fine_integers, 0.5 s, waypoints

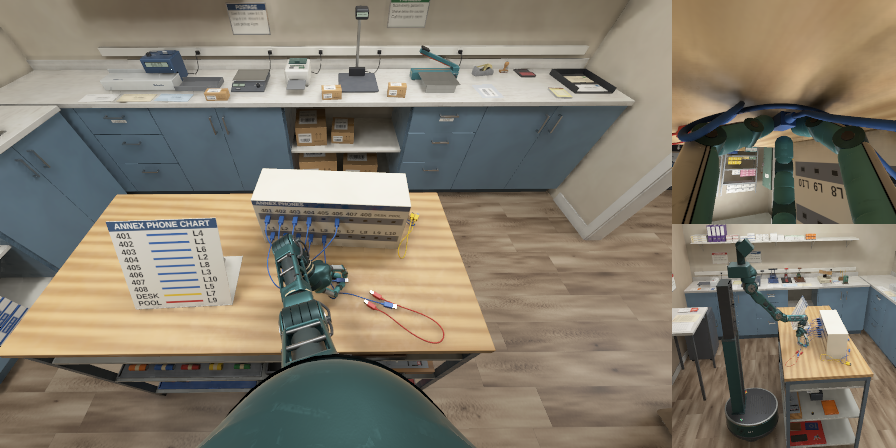R 532 -17 21, 32 -65 -69, 93 7 36, 16, tips 0 -20 152, 14 8 153, -11 6 153. Base. Head 0 50. Camera 107 0 809, 64 0 -77, 0 -100 0
53225,-1668,2126,17222,16095,-2923,1572,0,-1975,15225,1425,823,15336,-1064,614,15277,0,0,0,2,8723

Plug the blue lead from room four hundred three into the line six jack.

53114,-1642,2064,17218,16095,-2928,2005,0,-1787,15273,2154,1224,15189,-1070,622,15301,12,0,-4,8,8723
